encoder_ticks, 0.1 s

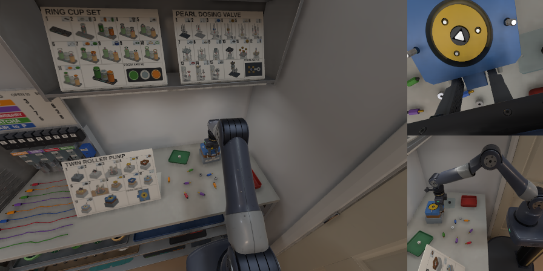R joints 6 60 55 0 66 -11, 649 -60 109, -1 0 -100, 10 -99 0, 38. Torso joints 586. Base. Camera 26 136 774, 77 -16 -62, -20 -98 0
2113,2729,2670,2044,2799,1918,38,586,0,0,2048

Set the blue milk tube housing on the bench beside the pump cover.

2113,2732,2670,2044,2795,1918,38,586,0,0,2048
